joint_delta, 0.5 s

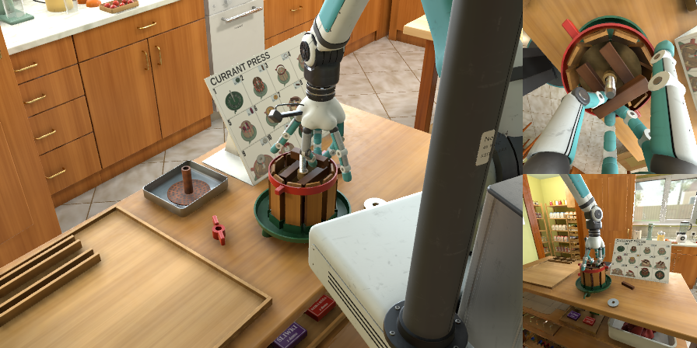R joints 2 31 113 1 36 59, 546 -13 181, -1 1 -100, 48 -88 -1, 16, tips 0 -19 147, 97 -31 142, 9 12 146, -9 12 146, -90 -29 145. Torso joints 830. Base. Camera -372 504 847, 77 -32 -56, -40 -92 -3

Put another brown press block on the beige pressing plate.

R502512500503489496485t500512494i503499498m501490496r498492497l500500500 B500500500
